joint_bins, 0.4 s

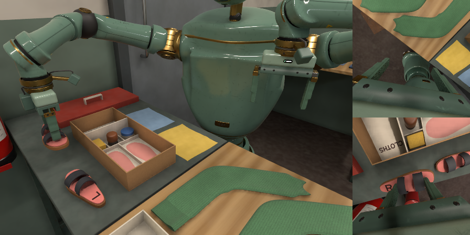R joints -46 128 55 79 138 -97 -101, 593 -398 96, 0 0 -100, 48 88 0, 63. L joints 136 46 -91 133 -97 111 -129, 370 162 183, 0 0 -100, 0 -100 0, 110. Torso joints 181. Base. Camera 954 105 414, -82 -32 -47, -36 93 0

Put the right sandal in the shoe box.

131 129 128 126 132 124 129 133 128 128 128 128 128 128 128 255 128 128 128 128
